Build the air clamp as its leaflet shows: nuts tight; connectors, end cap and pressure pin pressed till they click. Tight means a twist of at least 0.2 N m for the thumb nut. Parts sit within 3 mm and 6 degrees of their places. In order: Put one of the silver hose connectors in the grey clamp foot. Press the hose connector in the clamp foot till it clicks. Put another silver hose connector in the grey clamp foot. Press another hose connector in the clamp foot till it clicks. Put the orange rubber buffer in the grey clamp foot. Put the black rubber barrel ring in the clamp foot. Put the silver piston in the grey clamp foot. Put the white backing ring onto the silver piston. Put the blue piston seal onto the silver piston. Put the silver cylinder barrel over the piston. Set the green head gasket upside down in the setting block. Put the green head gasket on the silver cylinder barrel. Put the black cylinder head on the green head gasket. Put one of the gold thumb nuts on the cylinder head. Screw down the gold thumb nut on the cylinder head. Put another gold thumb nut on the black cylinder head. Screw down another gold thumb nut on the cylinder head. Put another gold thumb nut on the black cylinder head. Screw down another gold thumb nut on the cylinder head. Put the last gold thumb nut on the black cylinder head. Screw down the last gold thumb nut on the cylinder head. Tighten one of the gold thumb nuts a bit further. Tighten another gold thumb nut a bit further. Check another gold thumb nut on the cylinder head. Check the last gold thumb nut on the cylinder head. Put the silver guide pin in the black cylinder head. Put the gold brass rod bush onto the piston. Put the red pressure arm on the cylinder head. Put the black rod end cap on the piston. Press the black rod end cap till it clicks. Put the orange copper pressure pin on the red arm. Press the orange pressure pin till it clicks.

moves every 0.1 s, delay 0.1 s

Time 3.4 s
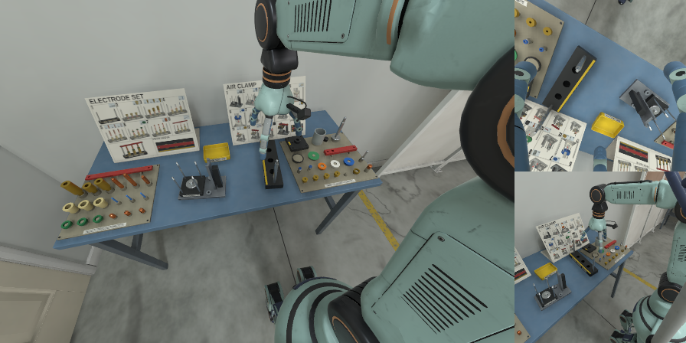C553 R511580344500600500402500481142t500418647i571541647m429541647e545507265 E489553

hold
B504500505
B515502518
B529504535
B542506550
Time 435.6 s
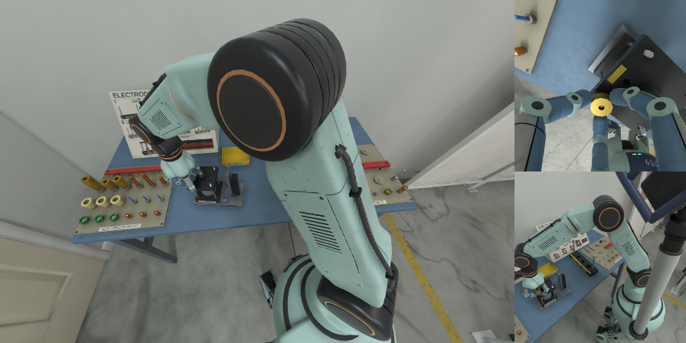C554 R440628328499600500599501512024t500481646i518510647m482510646e505523288 E476554

Rt500499500i498499499m500499500
Rt500507496i487493494m510494494
Rt500514492i478487488m519489488
Ri481489489m517491490
Rt500514493i479488488m519490489
R500500500500497500500
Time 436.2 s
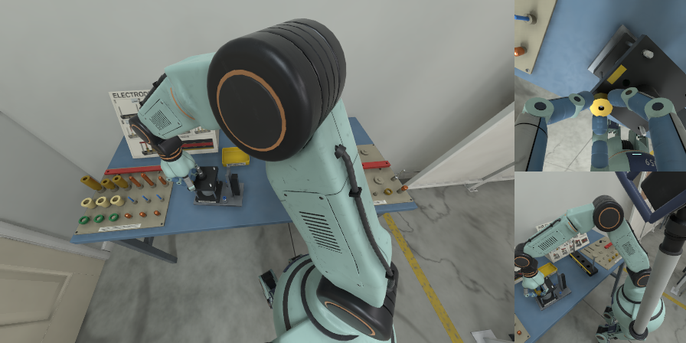C554 R440628328499600500599501512019t500483645i516509646m485508646e504523288 E476554

R500500500500486500500
R500500500500473500500m519491489
R500500500500460500500
R500500500500451500500i481487488m521494488
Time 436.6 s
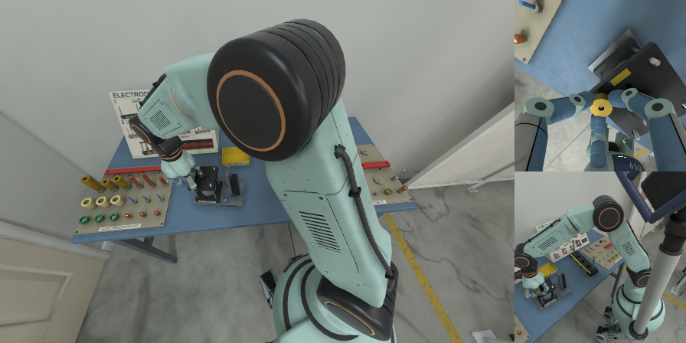C554 R440628328499600500595501532019t500484645i515510646m483506646e504523288 E476554

R500500499500447500500
R500500499500449500500i483485488m523496488
R500500500500458500500
R499499500500470500500
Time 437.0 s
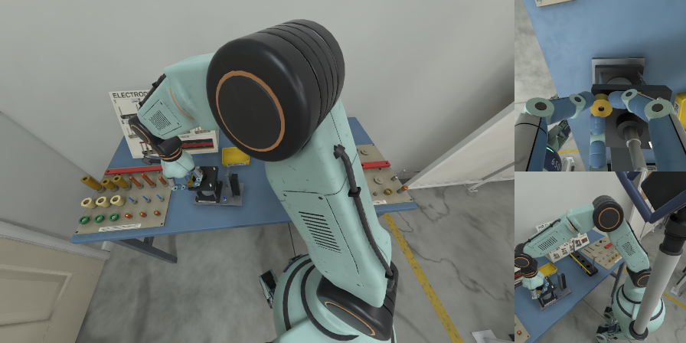C554 R440628328500600500546500589018t500484645i515510646m483506646e504523288 E476554

R499500501500484500500t500514493i480485487m524494488
R499500501500495501500t500517491i478484484m526493485
Rt500519490i475483482m529491483
R499500500500500500500t500520489i474482481m530491481
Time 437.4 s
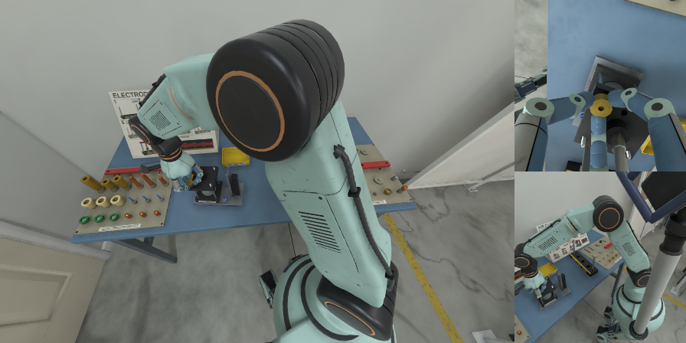C554 R440628328499600500519500598018t500484645i515509646m484507646e504523288 E476554

Rt500515492i480486487m523493487
Rt500505498i493495497m508497497
Rt500498500i501500500m499500500
R499500501t500497500i503501500m497501500
Rt500495500i504502500m496503500
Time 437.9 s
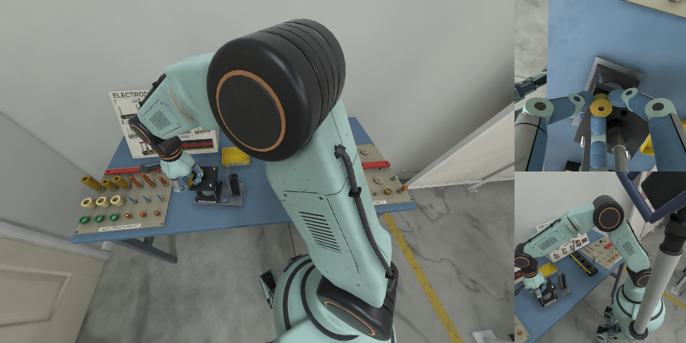C554 R439628328500600500519500598023t500481646i517510646m481508646e504523288 E476554

Rt500493500i506503500m496505500
Rt500494501i504503500m497505500
hold
R500500500500504500500
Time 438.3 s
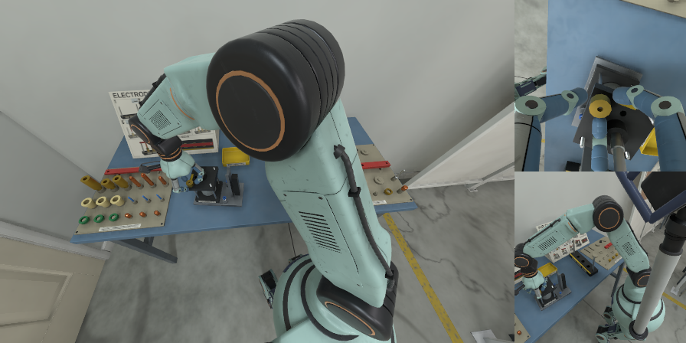C554 R439628328500600500519500598034t500475646i522513646m478512646e504523288 E476554

R500500500500523500500
R500500500500544500500
R500500500500553500500
R500500500500555500500
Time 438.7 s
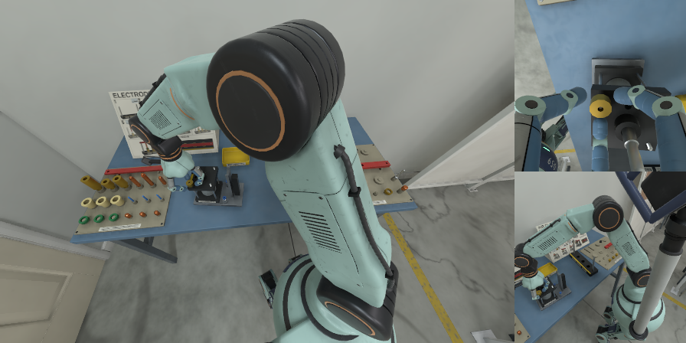C554 R439628328500600500560500580035t500474646i522513646m477513646e504523288 E476554

R500500500500556500500
R500500500499552500500
R500500500499531500500
R500500500500511500500
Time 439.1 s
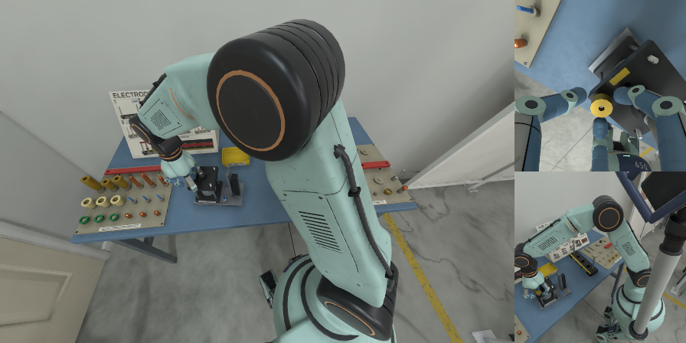C554 R439628328499600499599501514035t500474646i522513646m477513646e504523289 E476554

hold
hold
Rt500505500i496497500m503498500
hold
Rt500505500m503498500
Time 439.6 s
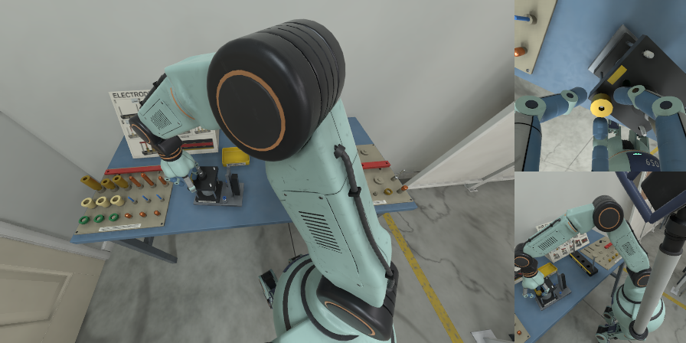C554 R439628328499600499599501512034t500476647i521513646m478513646e504523288 E476554

Rt500505500i496498500m503498500
Rt500505500i496498500m503498500
Rt500505500i496498500m503498500
Rt500499500i500500499m503498501
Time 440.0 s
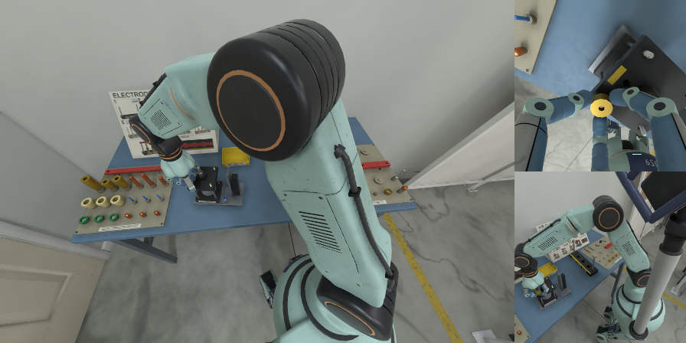C554 R439628328499600499599501512023t500482647i517510647m482510646e504523288 E476554

Rt500499499i501500499m501500500
R500500500500497500500t500510496i488493494m510495495
R500500500500486500500t500518492i479488489m518490489
R500500500500472500500t500516493
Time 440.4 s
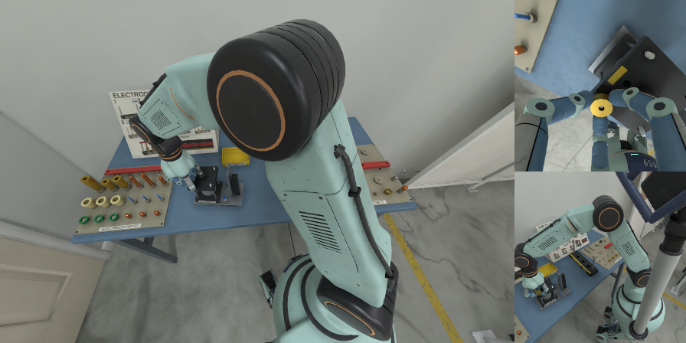C554 R439628328499600499599501516020t500484646i516510646m484509646e504523288 E476554

R500500500500460500500t500516492i479487488m520489488
R501500500500451500500m520490488
R501500500500447500500t500517491i479487487m522490487
R501500500500449500500t500520490i476486485m525489485
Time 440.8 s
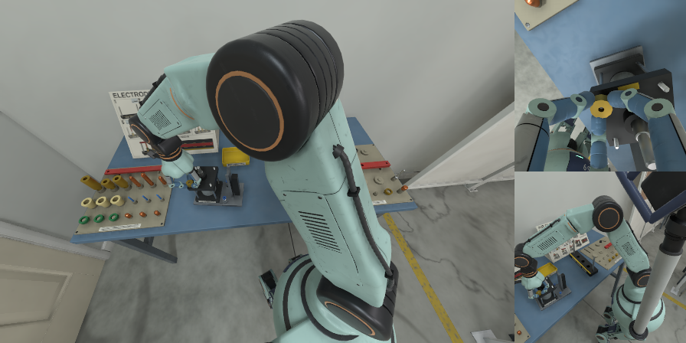C554 R439628328500600499570501572018t500484646i515509646m483507646e504523289 E476554

R501500500500458500500t500522488i474484482m528488482
R501499500500470500500t500523487i473484481m529488481
R501499501500484500500t500522487
hold
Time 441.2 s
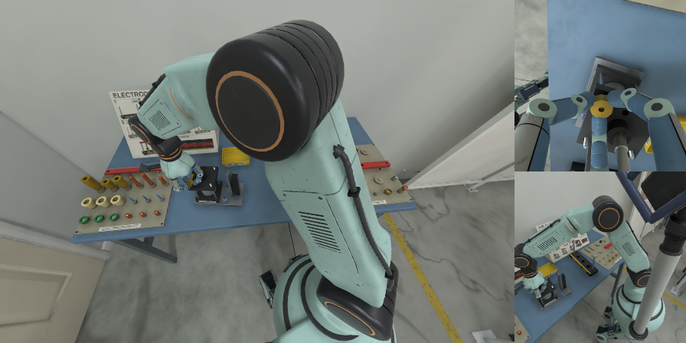C554 R440628328500600499521501598018t500485646i515509646m484508646e504523289 E476554

hold
Rt500517491i478488487m522490487
Rt500506497i492496496m508496496
Rt500499500i501500500m499500500
R500500501t500497500i503501500m497502500
Rt500496500i504502500m496503500
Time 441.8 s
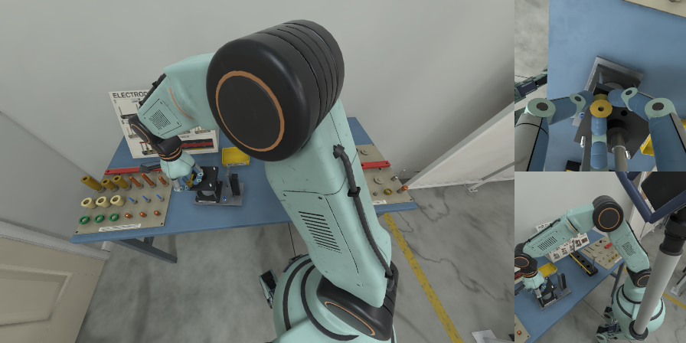C554 R440628328500600499519501598022t500482647i517509646m482509646e504523289 E476554

R500500500t500492500i506504500m494505500
Rt500492500i504503500m497503500
Rt500495500
R500500500500504500500t500499500
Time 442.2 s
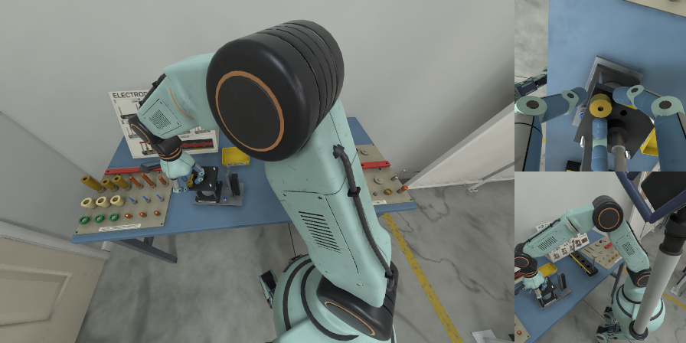C554 R440628328500600499519501598035t500474647i522512646m477513646e504523288 E476554

R500500500500523500500
R500500500500544500500
R500500500500553500500
R500500500500554500500
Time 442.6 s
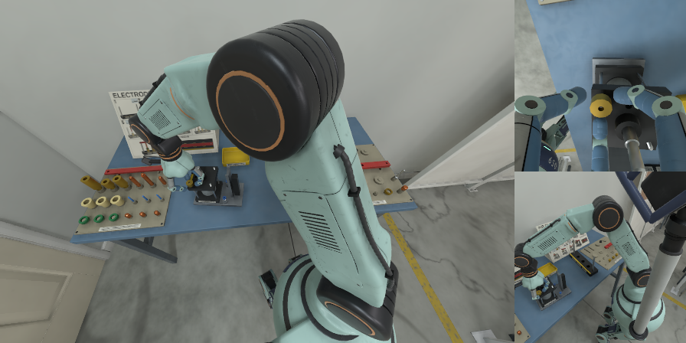C554 R440628328500600499560501580035t500474647i522513646m477513646e504523288 E476554

R500500501500555500500
R500499501500552500500
R500499500500532500500
R500500500500510500500
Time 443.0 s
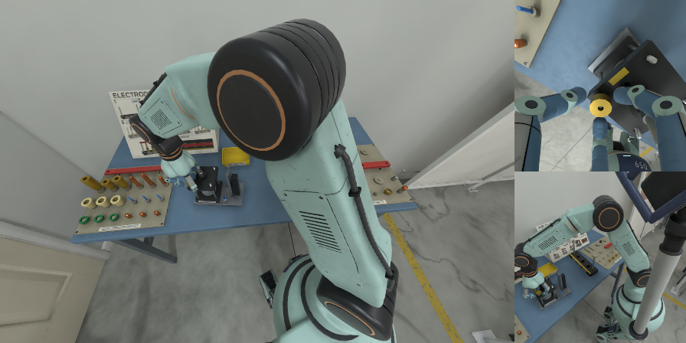C554 R440628328499600499599501516035t500474647i522513646m477513646e504523288 E476554

hold
hold
Rt500505500i496498500m503498500
hold
Rt500505500i496498500m503498500
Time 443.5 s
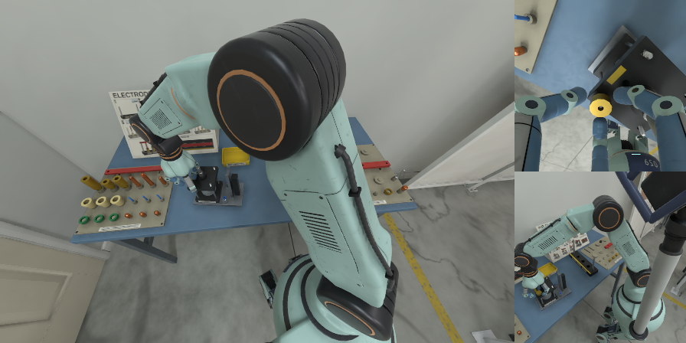C554 R440628328499600499599501512034t500475647i521512646m478512646e505523288 E476554

Rt500505500i496498500m503498500
Rt500505500i496498500m503498500
Rt500505500i496498500m503498500
Rt500500499i500499500m504498501
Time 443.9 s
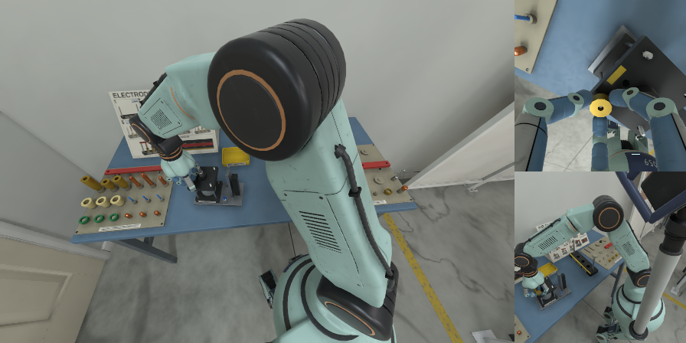C554 R440628328499600499599501513023t500482647i517510647m482510646e505523288 E476554

Rt500502499i498499499m501500500
Rt500508497i491494496m508496496
Rt500513494i485491492m513492492
Rm513492492
Rm513493493
R500500500500498500500
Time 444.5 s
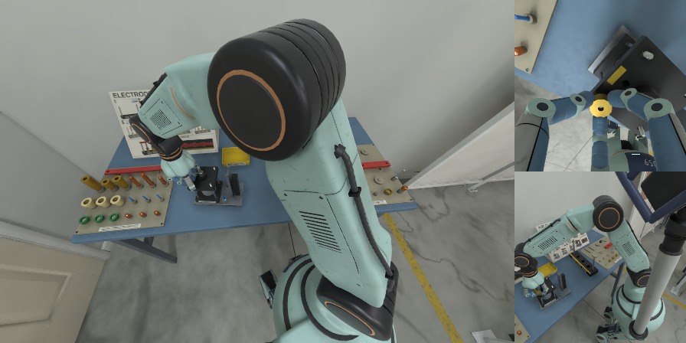C554 R440628328499600499599501513019t500484646i515509646m484509646e505523288 E476554

R500499499500487500500t500511495
R500499499500473500500
R500500499500460500500
R500500499500451500500
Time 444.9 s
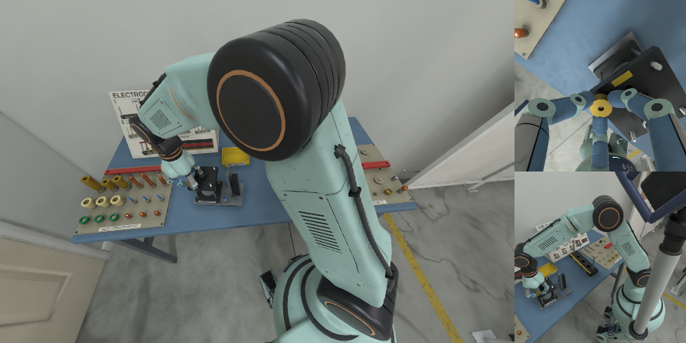C554 R440628328499600499592501540019t500484646i515509646m484509646e505523288 E476554

R500500500500447500500t500512495i485490492m514492493
R500500500500449500500t500513494i483489490m516491491
R500499499500459500500t500515493i482488489m518490490
R500499499500471500500t500516492i482487488m519490489
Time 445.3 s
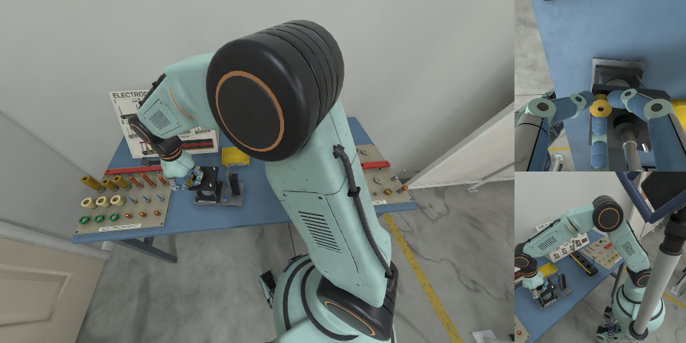C554 R439628328500600499533501594018t500484646i514510646m484508646e504523288 E476554

R499499500500484501500t500513494i484489491m516492491
Rt500511495i487490493m514494493
R500499500500499500500i487490492m515493492
Ri488490493m514494493
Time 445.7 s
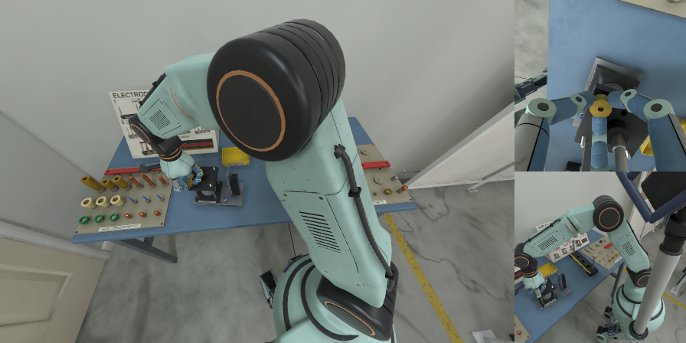C554 R439628328499600499520501598019t500484646i514510646m483509646e504523288 E476554

Rt500511495i488490492
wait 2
Rt500507497i492493496m509496496
R499500500t500502499i498498499m502499499
Rt500498500i501501500m499501500
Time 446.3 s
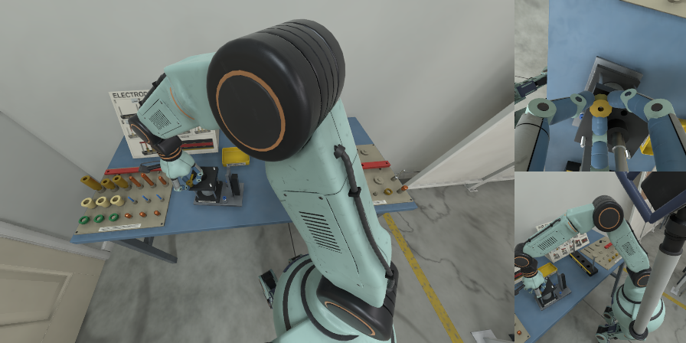C554 R439628328500600499519501598019t500484646i515509646m483509646e504523288 E476554

Rt500496500i503502500m497502500
Rt500492500i506503500m495503500
Rt500492500i506503500m494504500
Rt500495500i505502500m497503500
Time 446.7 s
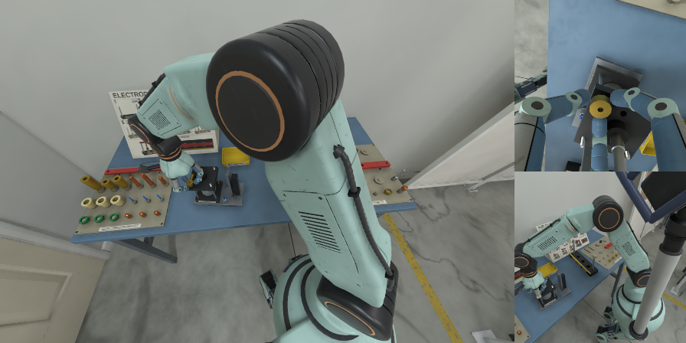C554 R439628328500600499519501598030t500477647i519512646m479511646e504523288 E476554

Rm500501500
R501500500500507500500i501500500
R501500500500528500500
R500500500500546500500
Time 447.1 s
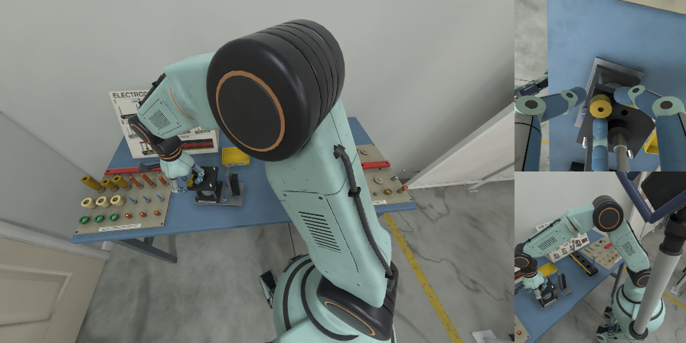C554 R439628328500600499529501596036t500474647i522513646m477513646e504523288 E476554

R500500500500554500500
R500500499500555500500
R500500500500555499500
R500500500500548499500
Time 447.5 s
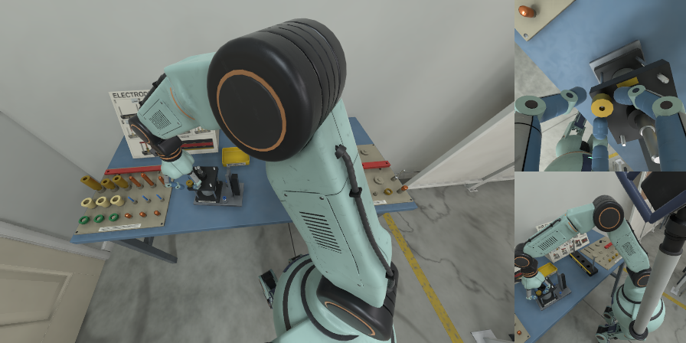C554 R439628328500600500593500536036t500474647i522513646m478513646e504523288 E476554

R500500500500527500500
R500500500500508500500
R500500500500501500500
hold
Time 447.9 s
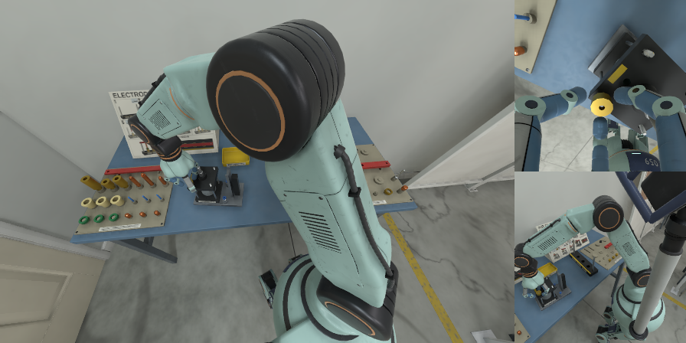C554 R439628328500600500599500512036t500474647i522513646m478513646e504523288 E476554

Rt500505500i496497500m504498500
hold
Rt500505500i496497500m504498500
Rt500505500i496498500m504498500
Rt500505500i496498500m504498500
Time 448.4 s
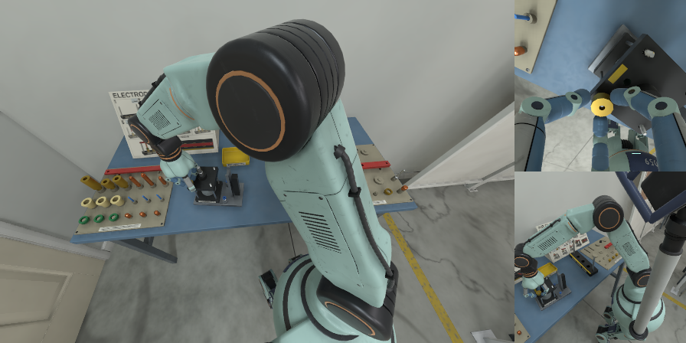C554 R439628328500600500599500512025t500480647i518510647m482511646e504523288 E476554

Rt500505500i499500500m504497500
Rm504497500
Rt500505497i493496496m506496497
Rt500510495i485491493m512493493
Rt500511494i483490491m514492491
Ri484491492m513492492
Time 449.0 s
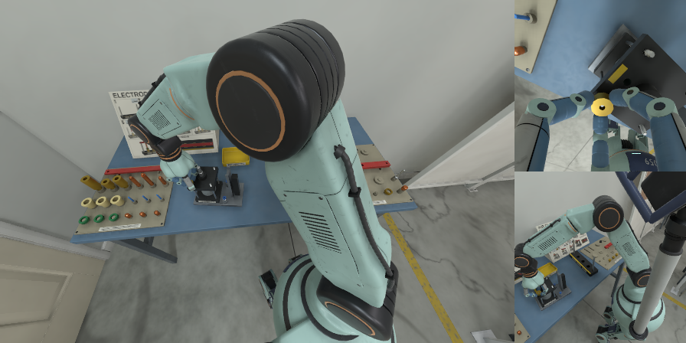C554 R439628328500600500599500512019t500484646i517509646m485509646e504523288 E476554

hold
R500500500500496500500m513493493
R500500500500483500500
R500500500500470500500
R500500500500458500500
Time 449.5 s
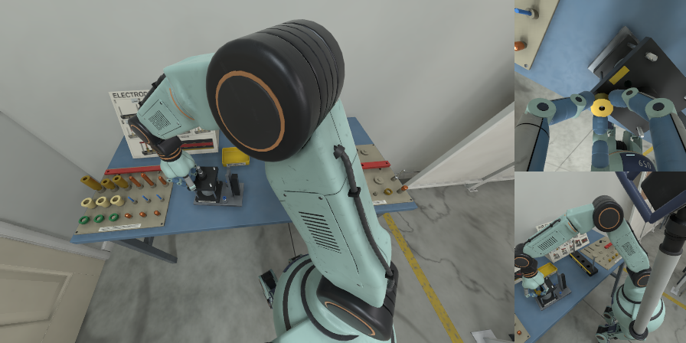C554 R439628328500600500597500523019t500484646i516510646m485509646e504523288 E476554

R500500500500450501500
R500500500500447501500t500511495i486489492m516493492
R500500500500451500500t500513494i484487490m519492490
R500500500500460500500t500515492i482486488m521492488
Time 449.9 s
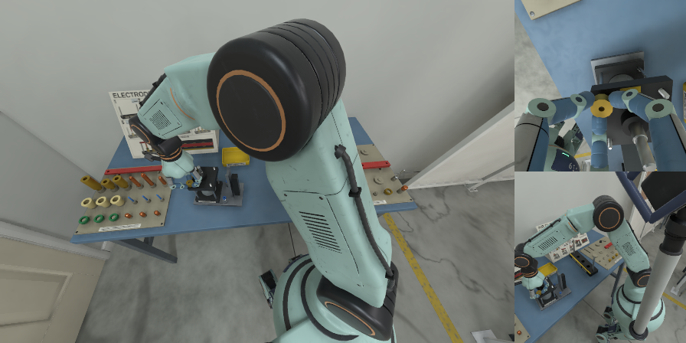C554 R440628328499600500559501581019t500484646i515511646m484508646e504523288 E476554

R499500500500472500500
R499500500500486500500i483486489
Rm521492488
hold
